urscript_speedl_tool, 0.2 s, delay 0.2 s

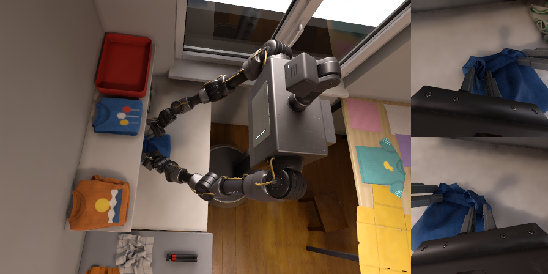R -156 1390 482, -59 73 -35, -51 0 86, 17. L -162 1391 357, -55 73 39, 58 0 82, 23. Base. Camera 1434, 13 93 33, 99 -14 0

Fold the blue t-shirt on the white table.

speedl(in_tool([0.004, 0.000, -0.005, 0.00, 0.00, 0.00]), a=5) # right
rq_move(201) # right
speedl(in_tool([0.003, -0.001, -0.003, 0.00, 0.00, 0.00]), a=5) # left
rq_move(200) # left
set_base([0.000, 0.000, 0.00])
